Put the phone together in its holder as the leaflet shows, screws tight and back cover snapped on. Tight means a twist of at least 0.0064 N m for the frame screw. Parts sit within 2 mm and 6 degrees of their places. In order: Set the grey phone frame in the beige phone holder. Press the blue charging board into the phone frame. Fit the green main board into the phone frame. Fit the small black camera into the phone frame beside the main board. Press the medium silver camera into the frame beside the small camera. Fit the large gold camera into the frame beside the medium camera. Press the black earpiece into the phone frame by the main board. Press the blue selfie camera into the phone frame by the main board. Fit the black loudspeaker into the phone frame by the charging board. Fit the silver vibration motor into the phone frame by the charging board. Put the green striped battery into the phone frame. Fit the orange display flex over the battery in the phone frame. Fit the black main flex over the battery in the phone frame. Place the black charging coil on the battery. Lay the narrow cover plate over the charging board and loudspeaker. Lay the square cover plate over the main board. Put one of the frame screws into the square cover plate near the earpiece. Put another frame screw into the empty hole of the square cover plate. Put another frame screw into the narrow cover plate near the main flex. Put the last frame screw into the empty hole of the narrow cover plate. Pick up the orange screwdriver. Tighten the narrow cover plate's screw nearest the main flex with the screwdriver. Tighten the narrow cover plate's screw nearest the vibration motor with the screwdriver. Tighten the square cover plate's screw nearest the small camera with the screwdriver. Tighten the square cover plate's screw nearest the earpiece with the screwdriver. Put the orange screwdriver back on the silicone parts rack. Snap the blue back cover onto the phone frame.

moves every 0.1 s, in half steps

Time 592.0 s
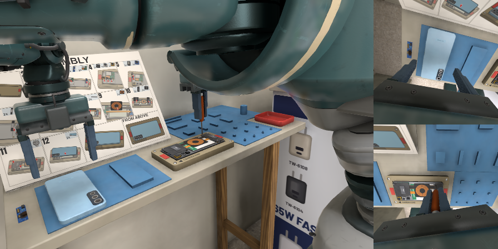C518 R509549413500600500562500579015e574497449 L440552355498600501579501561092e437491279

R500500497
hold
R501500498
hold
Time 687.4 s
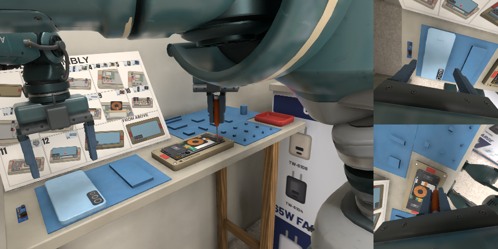C518 R517549401500600501596500470015e576499450 L440552354498600501579500561092e437489279

R500502500500522500500
R500502500500522500500
R500504500500522500500
R500502500500522500500
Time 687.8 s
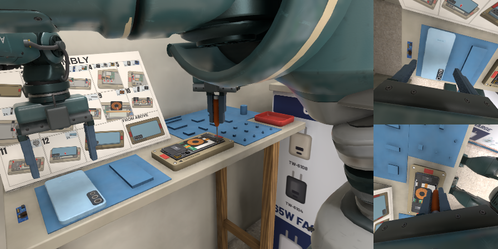C518 R517549401500600501589500455015e576500450 L440552354498600501579500561092e437489279

R500502500500520500500
R500502500500520500500
R500504500500522500500
R500502500500522500500
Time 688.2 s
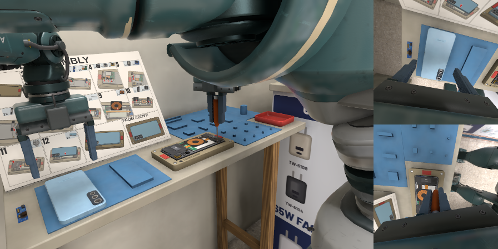C518 R517549402500600500583500444015e576500450 L440552355498600501579500561092e437489279

R500502500500522500500
R500502500500522500500
R500502500500522500500
R500504500500520500500
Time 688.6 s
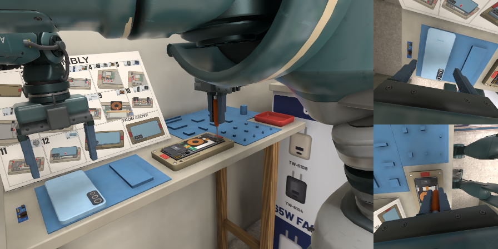C518 R517549402500600500571500429015e576501449 L440552355498600501579500561092e437489279

R500502500502520501500
R500502500502522501500
R500502500500522500500
R500504500500522500500
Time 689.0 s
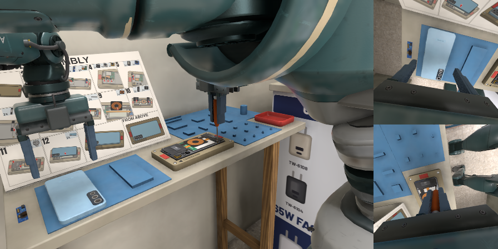C518 R517549402500600501559500419015e576501449 L440552354498600501579500561092e437489279

R500502500500522500500
R500502500500522500500
R500502500500522500500
R500504500500522500500
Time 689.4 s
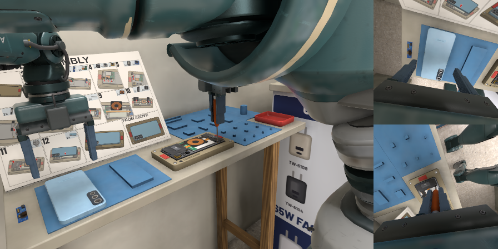C518 R517549402500600500547500412015e576502449 L440552355498600501579500561092e437489279

R500502500500520500500
R500502500500520500500
R500502500500522500500
R500502500500522500500
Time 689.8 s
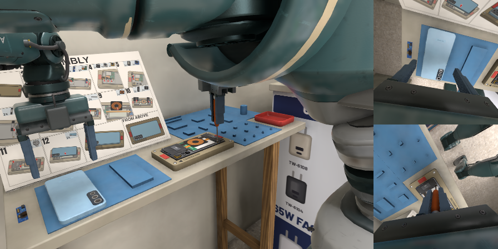C518 R517549402500600500532500405015e577502449 L440552355498600501579500561092e437489279

R500504500500522500500
R499502502500522500500
R499502502500522500500
R500502500502520501500
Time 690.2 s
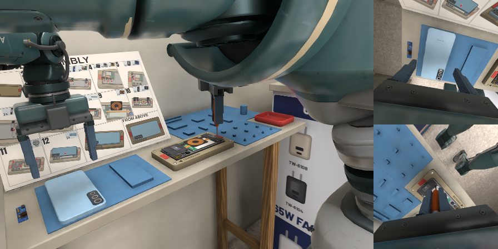C518 R517549402501600500517500401015e577503449 L440552354498600501579500561092e437489279

R500502500502516501500
hold
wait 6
R500504500
hold
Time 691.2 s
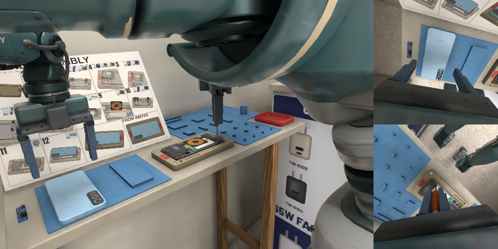C518 R517549402500600500507500400015e577503449 L440552354498600501579500561092e437489279

R500502500500504500500
R500502500500514500500
R500502500500520500500
R498502499501520498500
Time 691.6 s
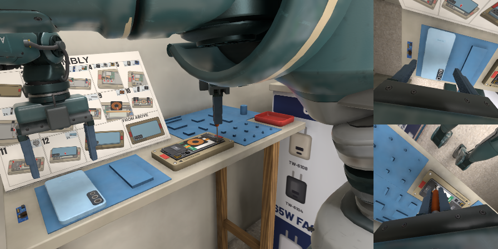C518 R518549402500600500497500400015e577503449 L440552354498600501579500561092e437489279

R498502499501520498500
R500504500500522500500
R500502500499522502500
R500502500500522500500
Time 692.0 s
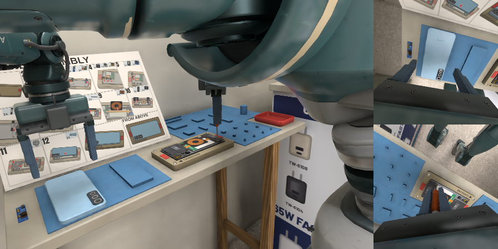C518 R518549403500600500481500402015e576504449 L440552355498600501579501561092e437489279

R500502500500522500500
R500502500500520500500
R500504500500520500500
R500502500500522500500
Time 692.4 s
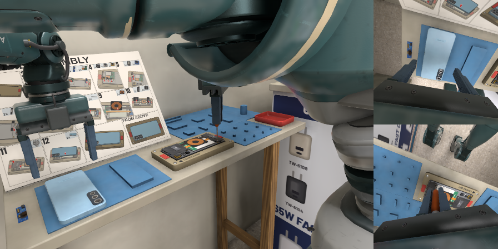C518 R518549403501600500466501406015e576504448 L440552354498600501579500561092e437489279

R500502500500522500500
R500502500500522500500
R500502500500522500500
R500504500500522500500
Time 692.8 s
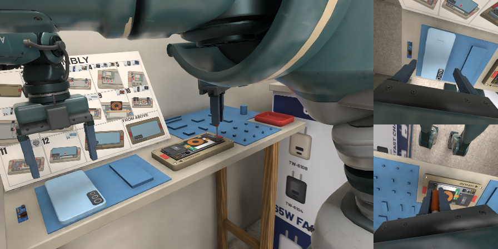C518 R518549403501600500452500413015e576505448 L440552354498600501579500561092e437489279

R500502500500520500500
R500502500500520500500
R500502500500522500500
R500504500500522500500
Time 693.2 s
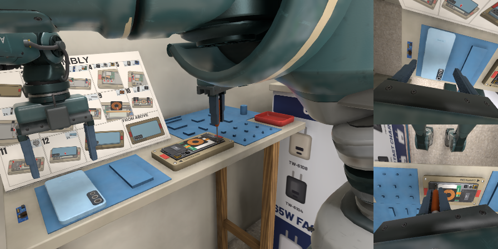C518 R518549403500600500438500421015e576506448 L440552354498600501579500561092e437489279

R500502500500522500500
R500502500500522500500
R500502500500520500500
R500504500500520500500
